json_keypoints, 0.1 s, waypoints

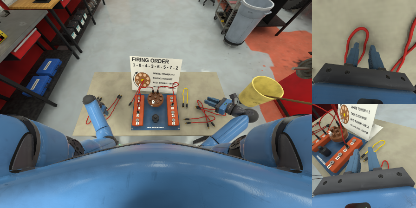R 432 -348 221, 65 61 -44, 68 -73 0, 23. L 420 428 21, 0 0 -100, 23 97 0, 28. Base. Head 0 63. Camera 94 0 832, 45 0 -89, 0 -100 0
{"right": {"points": [353.8, -421.4, 273.9, 417.8, -332.4, 220.6, 447.0, -363.7, 220.6]}, "left": {"points": [419.9, 427.9, 140.7, 425.8, 451.0, 20.7, 414.8, 404.2, 20.7]}, "base": [0.0, 0.0, 0.000], "head": [0.000, 1.099]}

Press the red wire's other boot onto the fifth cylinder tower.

{"right": {"points": [354.0, -421.7, 274.2, 417.7, -333.1, 219.8, 447.0, -364.2, 220.3]}, "left": {"points": [421.1, 425.5, 140.3, 426.2, 449.4, 20.4, 415.7, 402.5, 20.2]}, "base": [0.4, 0.3, 0.000], "head": [0.006, 1.097]}
